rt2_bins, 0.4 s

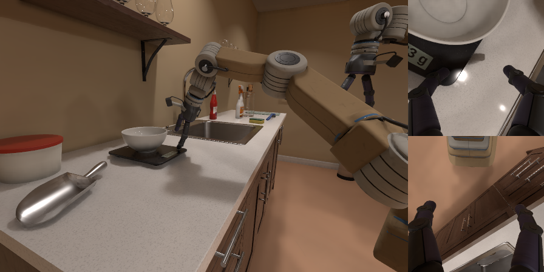R 279 55 1095, 0 0 -100, 0 100 0, 126, tips 0 -74 146, 0 74 147. L 576 515 966, 42 24 -87, 91 -12 40, 89, tips 0 53 146, 0 -52 147. Camera -121 669 1137, 91 -34 -23, -34 -94 3

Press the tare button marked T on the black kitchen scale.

0 128 128 128 128 128 128 0 128 128 128 128 128 128 128 128 146 128 128 128 73 128 128 128 128 128 128
